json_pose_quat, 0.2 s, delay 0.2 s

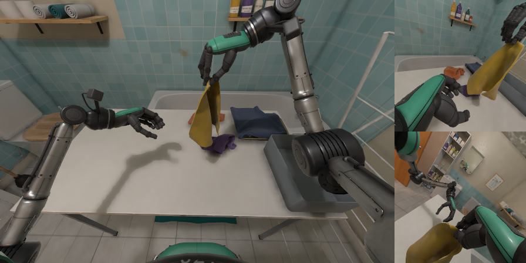R 496 -35 398, 0 31 -95, -4 95 31, 0, tips 19 41 124, 21 56 127, 2 50 124, -13 47 122, -28 49 109. L 456 140 240, -17 -75 -64, -98 22 1, 44, tips 15 -18 124, 21 -76 125, 4 -76 125, -13 -77 121, -28 -78 109. Base. Head 0 41. Camera 110 0 573, 71 0 -70, 0 -100 0
{"right": {"position": [0.496, -0.035, 0.398], "rotation": [0.004, -0.020, 0.988, 0.156], "gripper": 0.000, "thumb": [0.019, 0.041, 0.124], "index": [0.021, 0.056, 0.127], "middle": [0.002, 0.050, 0.124], "ring": [-0.013, 0.047, 0.122], "little": [-0.028, 0.049, 0.109]}, "left": {"position": [0.456, 0.140, 0.240], "rotation": [0.333, 0.567, -0.706, 0.264], "gripper": 0.044, "thumb": [0.015, -0.018, 0.124], "index": [0.021, -0.076, 0.125], "middle": [0.004, -0.076, 0.125], "ring": [-0.013, -0.077, 0.121], "little": [-0.028, -0.078, 0.109]}, "base": [0.000, 0.000, 0.000], "head": [-0.001, 0.721]}

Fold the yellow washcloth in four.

{"right": {"thumb": [0.022, 0.080, 0.099], "index": [0.018, 0.025, 0.112], "middle": [0.005, 0.040, 0.118]}, "left": {"position": [0.466, 0.116, 0.241], "rotation": [0.344, 0.537, -0.728, 0.250], "thumb": [0.015, -0.017, 0.124], "little": [-0.028, -0.079, 0.109]}}
